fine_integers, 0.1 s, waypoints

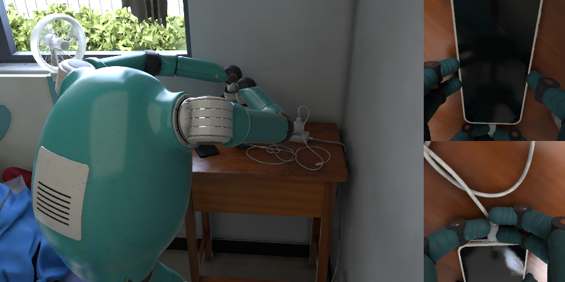R 546 -35 745, -2 1 -100, -91 41 2, 1, tips 0 -12 128, 12 3 129, -12 8 131. L 589 48 761, 0 1 -100, 89 -45 -1, 69, tips 0 43 145, 12 -43 146, -12 -43 146. Base. Camera -654 -791 1585, 69 53 -50, 58 -81 -5
54639,-3465,74451,17039,-26240,-253,88,0,-1220,12807,1152,308,12927,-1152,847,13115,58901,4825,76101,-26682,-16417,-27,6862,0,4277,14532,1152,-4316,14619,-1152,-4275,14624,0,0,0

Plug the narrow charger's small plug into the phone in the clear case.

55258,-2996,74457,18525,-25261,-217,0,0,267,11816,1151,-722,12245,-1152,-725,12181,58646,4149,75702,-26841,-16318,40,5371,0,1184,13842,1151,-1750,14214,-1152,-1511,14218,-22,1,9
